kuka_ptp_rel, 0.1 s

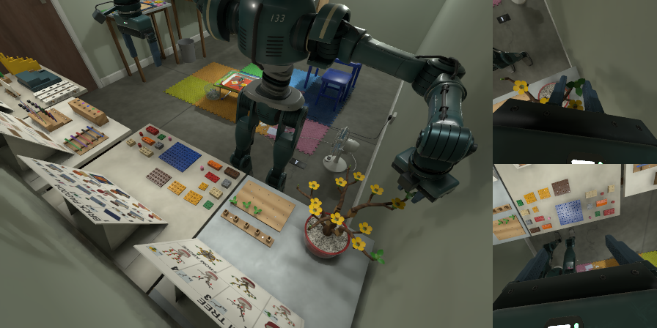R joints -24 138 32 108 -49 78 -143, 407 -266 455, 0 0 -100, 0 -100 0, 110. L joints 70 82 -66 82 75 -110 144, 353 594 315, -28 19 -94, 56 83 1, 31. Torso joints 491. Base. Camera 839 421 779, -54 -36 -76, -56 83 1

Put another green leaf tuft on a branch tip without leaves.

L: PTP_REL {A1 0.06, A2 -0.13, A3 0.01, A4 -0.22, A5 -0.01, A6 -0.25, A7 -0.14}
L: GRIP(45.2)
